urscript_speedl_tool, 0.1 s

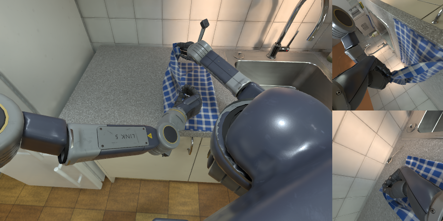R 71 428 752, -67 24 71, 72 47 52, 0, tips 16 40 125, 23 50 126, 3 49 126, -12 47 122, -28 49 109. L 57 427 418, -20 20 96, -98 -14 -17, 0, tips 12 -43 122, 20 -52 126, 2 -51 126, -13 -47 122, -28 -49 109. Camera 574, 0 77 63, 100 0 0

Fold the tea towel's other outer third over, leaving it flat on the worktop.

speedl(in_tool([-0.022, 0.112, -0.071, 0.17, 0.16, 0.35]), a=5) # right
rq_move(255) # right
set_thumb([0.000, 0.000, 0.000]) # right
set_index([0.000, 0.000, 0.000]) # right
set_middle([0.000, 0.000, 0.000]) # right
set_ring([0.000, 0.000, 0.000]) # right
set_little([0.000, 0.000, 0.000]) # right
speedl(in_tool([0.041, -0.123, -0.011, 0.07, -0.07, 0.32]), a=5) # left
rq_move(255) # left
set_thumb([0.000, 0.000, 0.000]) # left
set_index([0.000, 0.000, 0.000]) # left
set_middle([0.000, 0.000, 0.000]) # left
set_ring([0.000, 0.000, 0.000]) # left
set_little([0.000, 0.000, 0.000]) # left
